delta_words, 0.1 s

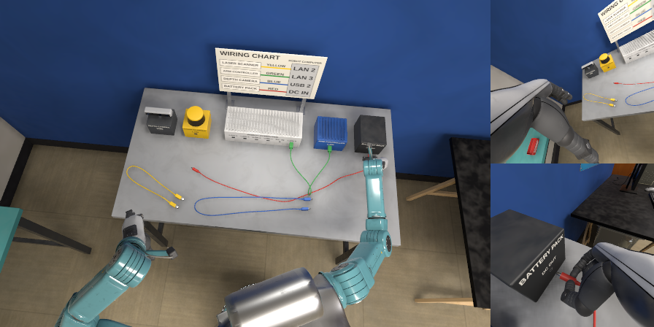R 552 1403 633, -23 81 54, 97 26 2, 1, tips 18 35 106, 18 57 108, 7 45 63. L -265 945 196, 0 100 0, 41 0 -91, 96, tips 15 12 123, 21 -106 124, 4 -106 125. Base. Camera 1434, 1 92 40, 100 -1 0

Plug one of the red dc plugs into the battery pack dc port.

R left 1 close 1t501505498i501495496m500499501 L right 0 B500500500
